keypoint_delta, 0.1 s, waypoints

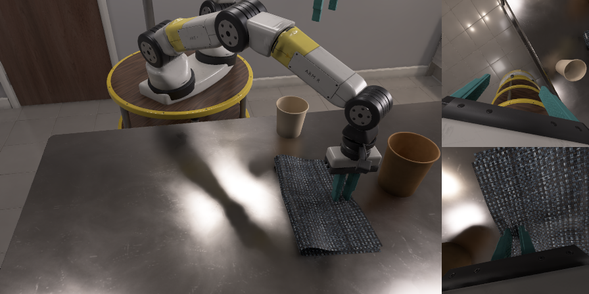R 299 662 593, 0 100 -1, -100 0 -8, 18. L 321 382 1100, 0 100 0, -60 0 -80, 110. Camera 1577, 0 65 76, 100 1 0

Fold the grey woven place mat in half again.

R497505499482500501517500505 L500500500499500500500500500
